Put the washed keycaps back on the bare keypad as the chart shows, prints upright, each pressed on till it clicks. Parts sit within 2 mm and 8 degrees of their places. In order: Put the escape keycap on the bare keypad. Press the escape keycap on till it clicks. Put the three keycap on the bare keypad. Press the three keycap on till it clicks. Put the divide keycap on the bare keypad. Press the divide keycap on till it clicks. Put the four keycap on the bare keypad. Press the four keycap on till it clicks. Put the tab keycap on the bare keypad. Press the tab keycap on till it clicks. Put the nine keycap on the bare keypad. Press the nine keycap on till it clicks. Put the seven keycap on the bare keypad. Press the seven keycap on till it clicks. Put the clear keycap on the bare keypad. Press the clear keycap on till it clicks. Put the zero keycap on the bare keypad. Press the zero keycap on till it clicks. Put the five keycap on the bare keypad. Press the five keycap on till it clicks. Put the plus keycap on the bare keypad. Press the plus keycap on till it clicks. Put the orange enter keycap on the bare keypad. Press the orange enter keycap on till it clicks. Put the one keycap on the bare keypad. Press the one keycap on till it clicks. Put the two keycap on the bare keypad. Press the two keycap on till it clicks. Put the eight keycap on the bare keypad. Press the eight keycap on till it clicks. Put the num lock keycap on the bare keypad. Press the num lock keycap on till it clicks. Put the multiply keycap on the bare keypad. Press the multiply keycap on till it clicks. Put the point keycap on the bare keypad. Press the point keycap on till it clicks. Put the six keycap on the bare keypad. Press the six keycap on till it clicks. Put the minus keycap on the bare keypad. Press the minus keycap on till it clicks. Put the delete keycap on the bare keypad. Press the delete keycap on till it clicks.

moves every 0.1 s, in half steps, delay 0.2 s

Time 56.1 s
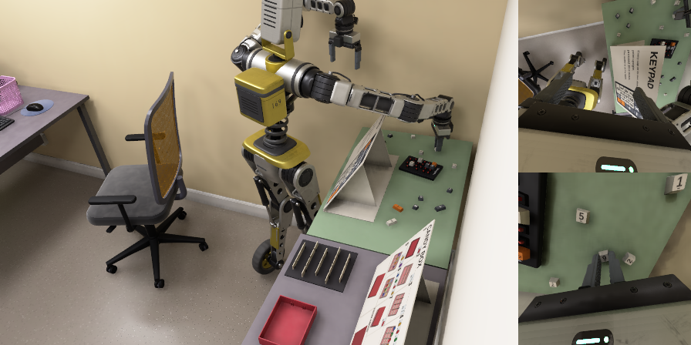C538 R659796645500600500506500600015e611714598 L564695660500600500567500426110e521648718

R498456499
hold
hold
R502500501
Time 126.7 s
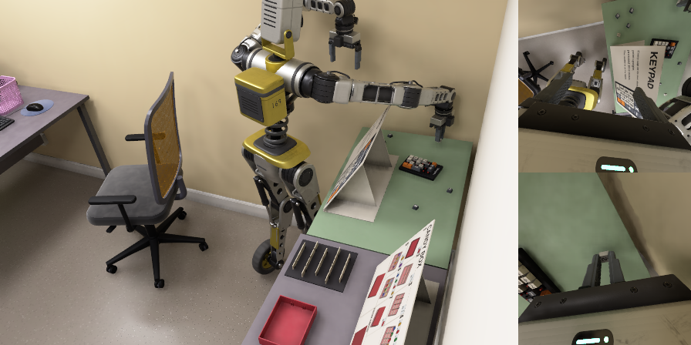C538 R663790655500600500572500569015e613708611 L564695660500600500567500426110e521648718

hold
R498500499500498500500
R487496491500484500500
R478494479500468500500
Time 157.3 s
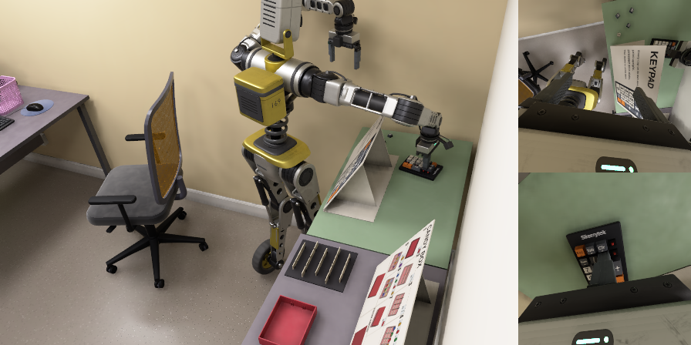C538 R637791610500600500435500424000e600696563 L564695660500600500567500426110e521648718

R474462550512508511500
R457472575517512517500
R452486588521516522500
R456490589523516523500
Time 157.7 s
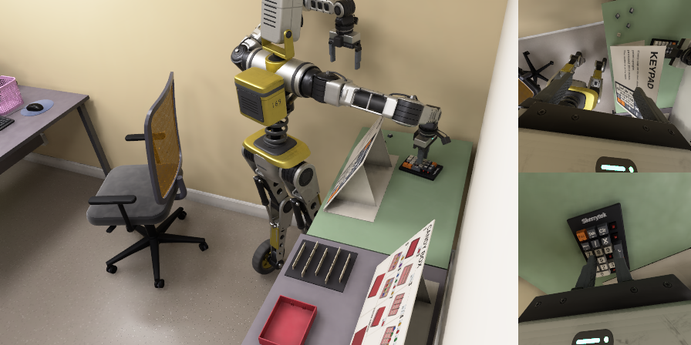C538 R632785618494600506432501426030e600695563 L564695660500600500567500426110e521648718

R457492587525516523500
R459494586525516523500
R457500585527518521500
R459502586528518520500e514510525
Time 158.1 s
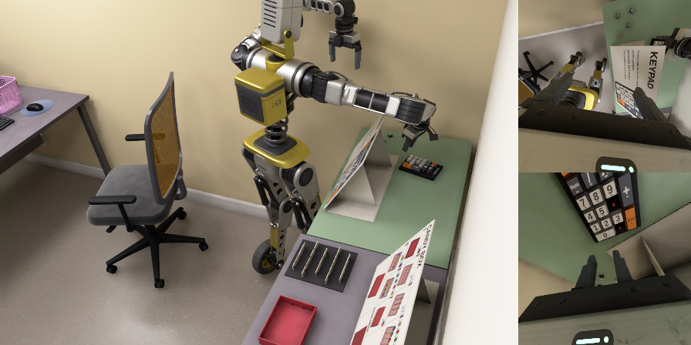C538 R623783636479595525424500435030e603697567 L564695660500600500567500426110e521648718

R459506586529516521500
R460506584529516518500
R462510578527516517500
R465510571524514515500
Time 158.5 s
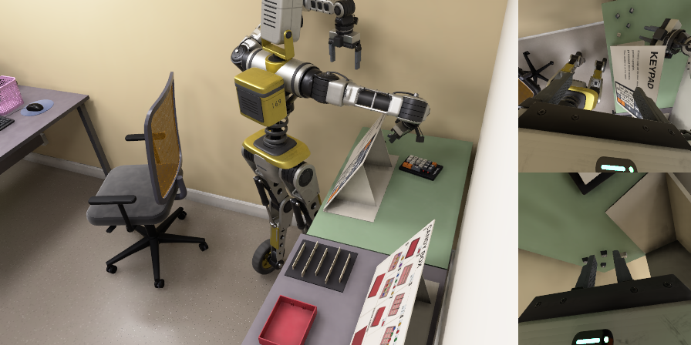C538 R615784653471585543417500444030e606699573 L564695660500600500567500426110e521648718

R473510555519512511500
R482506536514508508500
R491502516
R498502503
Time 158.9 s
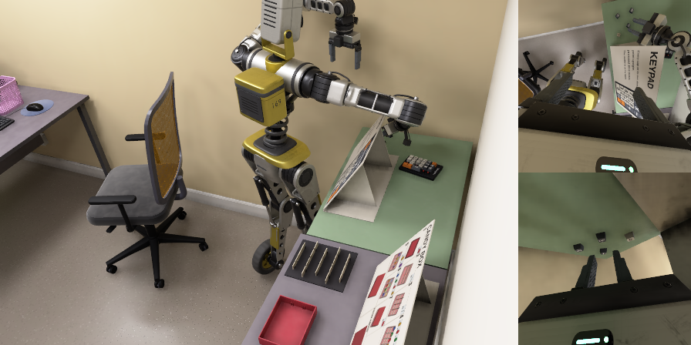C538 R607786668468572561411499454030e607705578 L564695660500600500567500426110e521648718

R500500500
hold
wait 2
R501520498
R501538498
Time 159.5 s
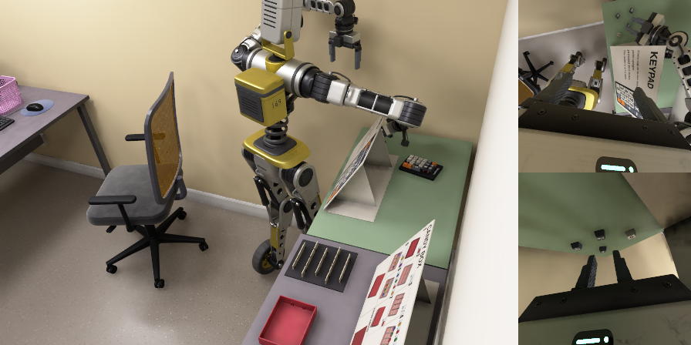C538 R606786669467571563411500454030e607707578 L564695660500600500567500426110e521648718

R498538499
R500526500
R500516500501502498500
R500508500
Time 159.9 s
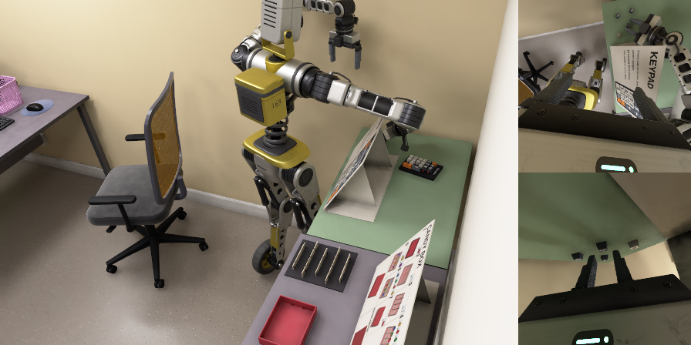C538 R606793669467571563411500454030e607710580 L564695660500600500567500426110e521648718

R500502500500500500500
hold
R500500500500500500482
hold
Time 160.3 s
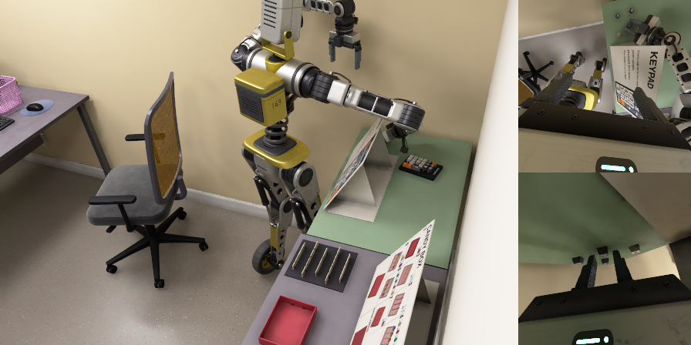C538 R607794669468571563411500454030e607711580 L564695660500600500567500426110e521648718

hold
hold
R500484500
R500454500
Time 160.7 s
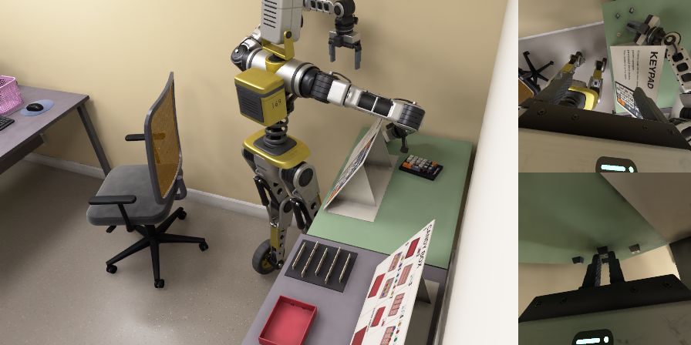C538 R607794669468571563411500455014e607711580 L564695660500600500567500426110e521648718

R500448500
R500472500
R500494500
hold
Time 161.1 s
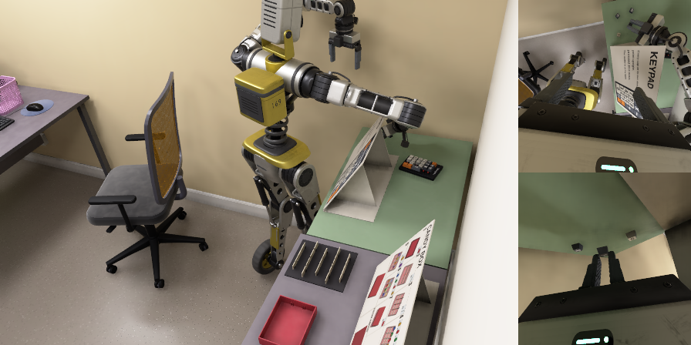C538 R607786669468571563411500455014e607707578 L564695660500600500567500426110e521648718

hold
R506494477500494500500
R515490452500488500500
R525486424500482500500
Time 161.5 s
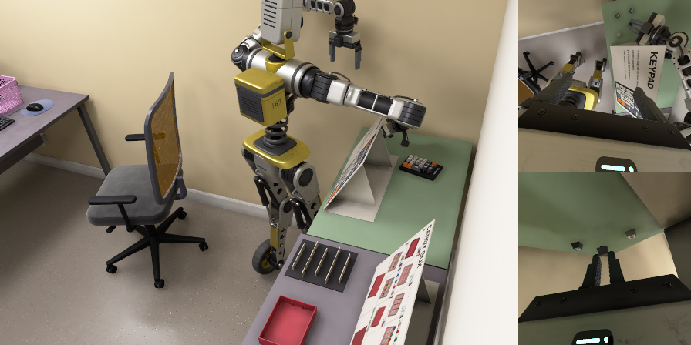C538 R607786669468571563411500454014e607707578 L564695660500600500567500426110e521648718

R530486403500476500500
R534488387500470500500e486478468
R535494382500468503500e489480477
R536502388500470503500
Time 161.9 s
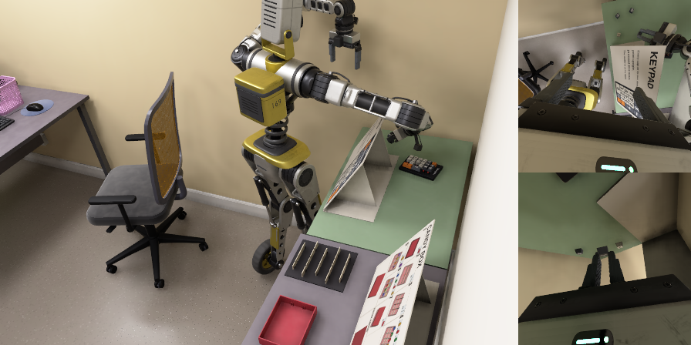C538 R611784654461571558417500444014e604704570 L564695660500600500567500426110e521648718

R531512397500474500500
R524512421500480500500
R517510448500486500500
R507506476
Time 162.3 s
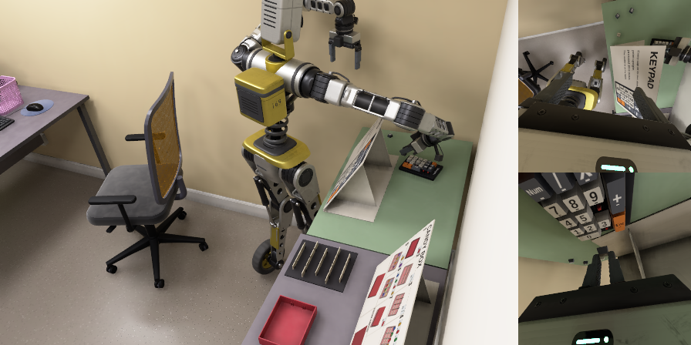C538 R619784628448570548432501426014e602702567 L564695660500600500567500426110e521648718

hold
hold
hold
R500508500498498499500
R500516500
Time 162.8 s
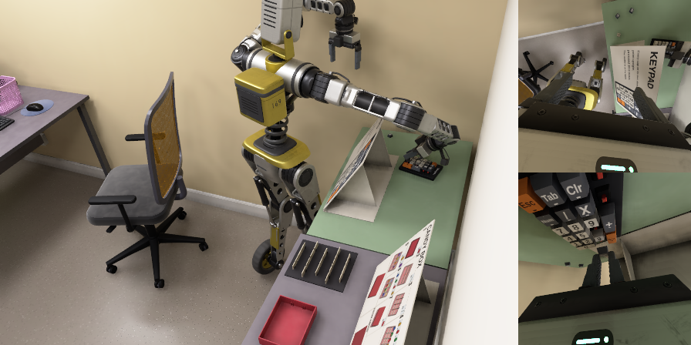C538 R621785624446570546436501423014e602703567 L564695660500600500567500426110e521648718

R500518500
R500514500
R500510500
R502506501500500500504
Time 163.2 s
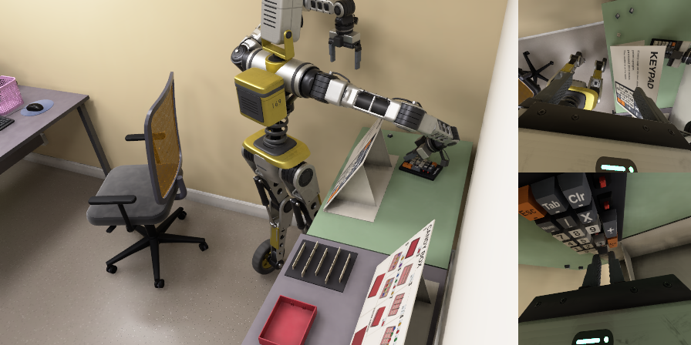C538 R621787623446571545436500423014e603704569 L564695660500600500567500426110e521648718

hold
R500500500
hold
hold
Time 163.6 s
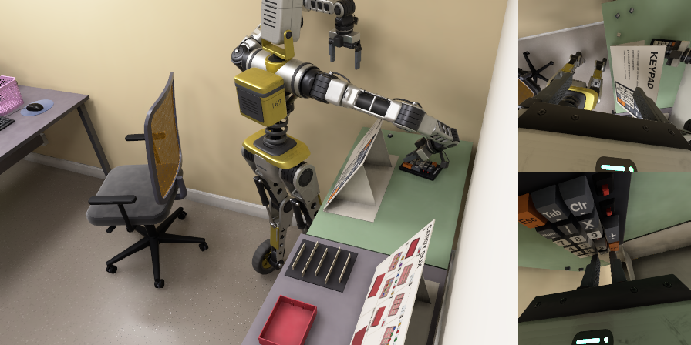C538 R621789624446571545436500423018e603705570 L564695660500600500567500426110e521648718

R500492500
R500486500
R500488500
hold
hold
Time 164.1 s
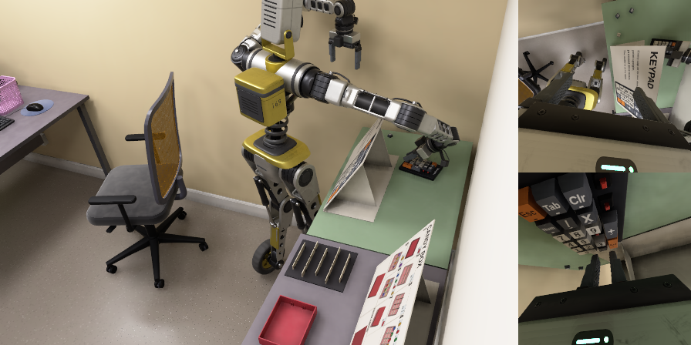C538 R621787624446571545436500423018e603704569 L564695660500600500567500426110e521648718

R500500500
R500500500500500500481
hold
hold
hold
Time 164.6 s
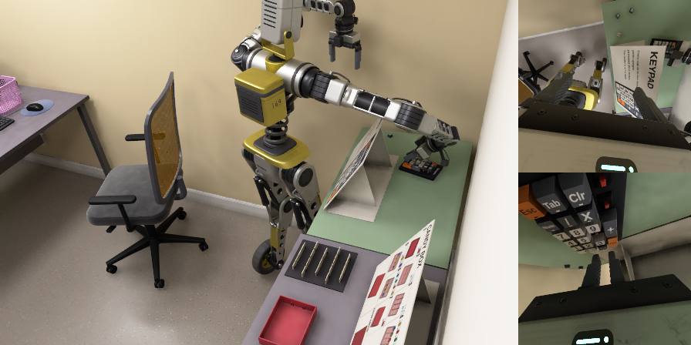C538 R621787623446571545436500423001e603703568 L564695660500600500567500426110e521648718

R500502500
R500516500
R499528502
R500522500
R500514497
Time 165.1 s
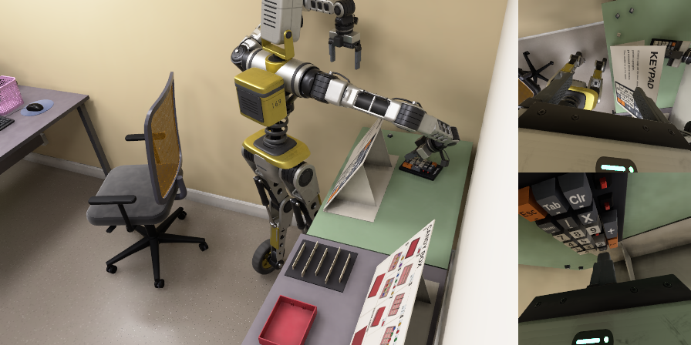C538 R621788624446571545436500423000e603704569 L564695660500600500567500426110e521648718

hold
hold
R495490507497498500534
R491466520499496502500
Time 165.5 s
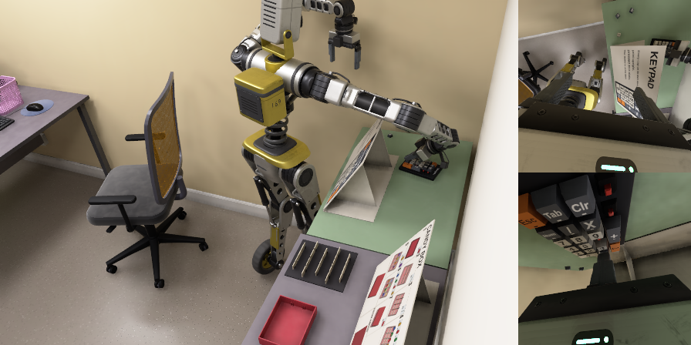C538 R621789624445570546436501423000e603705570 L564695660500600500567500426110e521648718

R477458553502490501500
R460468577500484500500
R447482595500480500500
R442490599500480500500e522508545
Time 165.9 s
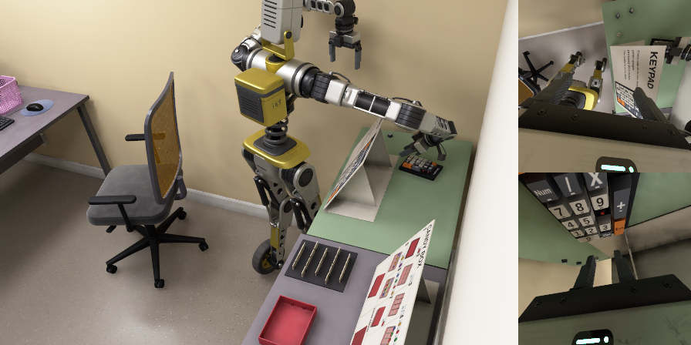C538 R618784629443570544439500421034e603704570 L564695660500600500567500426110e521648718

R438498598500482500500e523510553
R432506592500486500500e521518557
R429516582500490500500e514520549
R433522570500492497500e511522547
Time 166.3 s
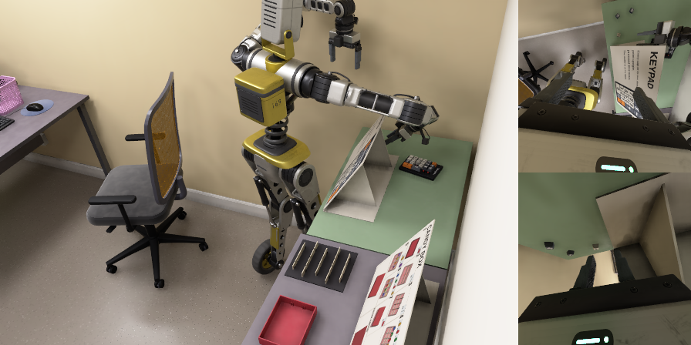C538 R606782650438570535451500413034e608705579 L564695660500600500567500426110e521648718

R447520553e508516540
R464514536500498500500
R484506518500498500500
hold
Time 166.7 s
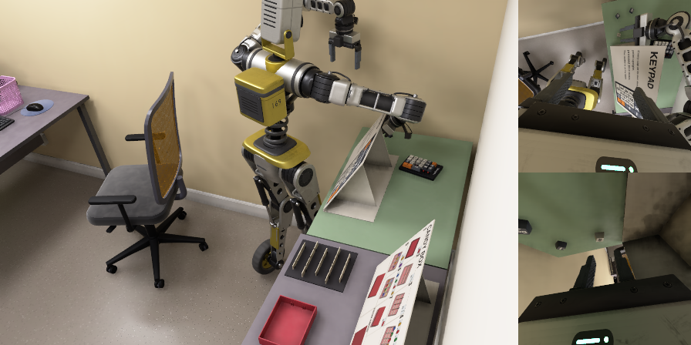C538 R592786666436571531457500410034e610710589 L564695660500600500567500426110e521648718

hold
R501500498
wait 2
R500522497
R501542496
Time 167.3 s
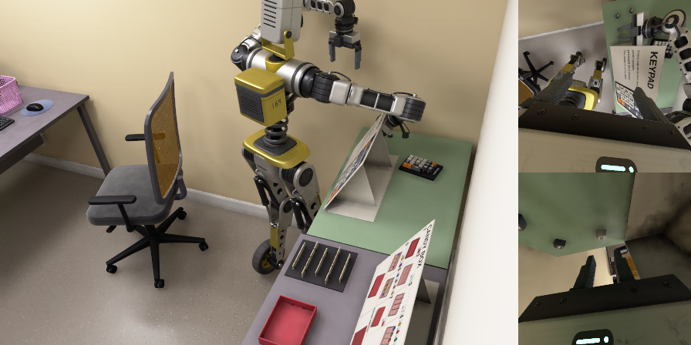C538 R590786667436571530457500410034e610710591 L564695660500600500567500426110e521648718

R500542497
R500528500
R502516501
hold
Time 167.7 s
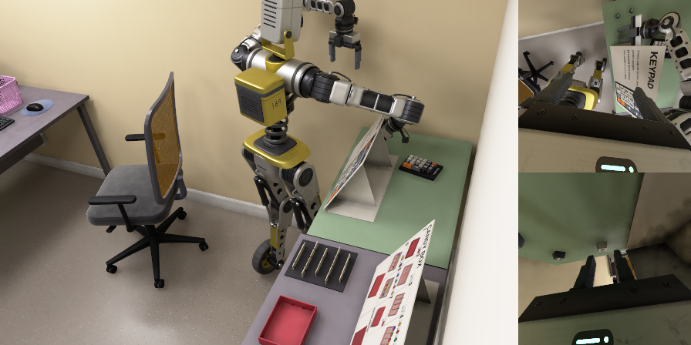C538 R590792666436571530457500410034e610714593 L564695660500600500567500426110e521648718

R500502500
R500502500500500500479
hold
hold
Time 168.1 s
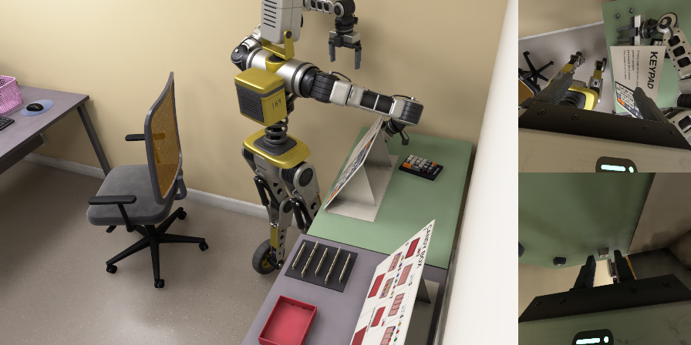C538 R591795667436571530457500410034e610715593 L564695660500600500567500426110e521648718

hold
R500496500500500500497
R500468500
R500442500
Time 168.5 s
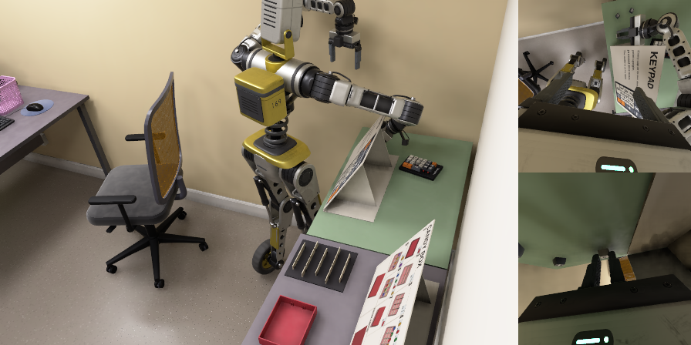C538 R591795667436570530457500410016e610715593 L564695660500600500567500426110e521648718

R500454500
R500482500500500500500
R500498500
hold
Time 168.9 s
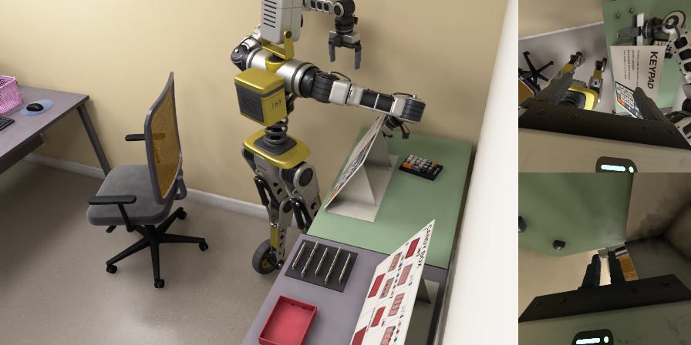C538 R591787667436571530457500410016e610711590 L564695660500600500567500426110e521648718

R502500497
R517498483502504501500
R536494464500510503500
R556492442502514504500
R572490423502518504500
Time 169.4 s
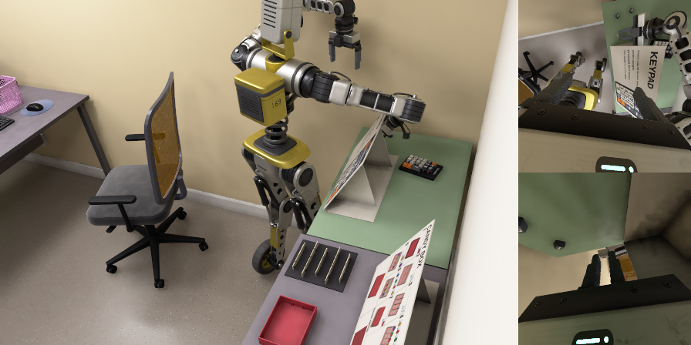C538 R591786666436571530457500410016e610710589 L564695660500600500567500426110e521648718

R578488408502518501500
R577488398498518499500
R574492393497516498500
R571500391497516498500
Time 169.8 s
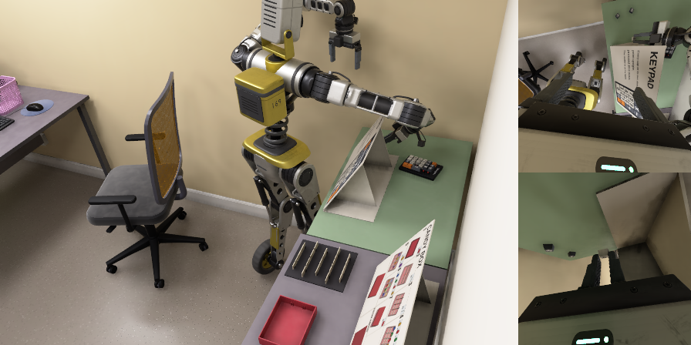C538 R604784652438569539447500415016e607707577 L564695660500600500567500426110e521648718

R568508398498516496500e489486475
R562514409498516499500e496494492
R549512434500512500500
R531510456500508500500
